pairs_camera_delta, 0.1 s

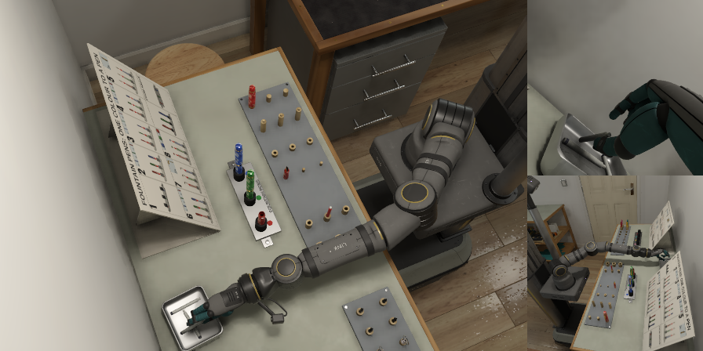R -138 307 1225, -67 54 51, -63 -7 -77, 18, tips 13 18 105, 13 60 105, 5 37 60. Base. Camera 2148, 3 -43 -90

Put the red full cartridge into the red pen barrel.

position x=+1 y=+0 z=+1 grip=+1 thumb thumb_x=+0 thumb_y=+0 thumb_z=-1 index index_x=+0 index_y=-1 index_z=+0 middle middle_x=+0 middle_y=+0 middle_z=+2 | base forward=+0 left=+0 turn_left=+0.0
